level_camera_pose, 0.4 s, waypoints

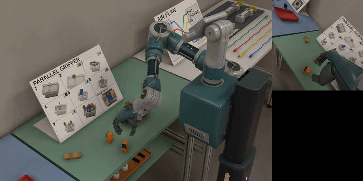R -47 1062 1174, 1 100 1, -95 1 32, 36, tips 15 22 124, 24 72 125, 6 73 125, -10 40 66, -21 39 60. Base. Camera 1162, 0 59 81, 100 0 0
R488766544501600501405501532036t500500500i500500500m500500500r500500500l500500500 B500500500

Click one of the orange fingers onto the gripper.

R487772541501600500403501526035t499499500
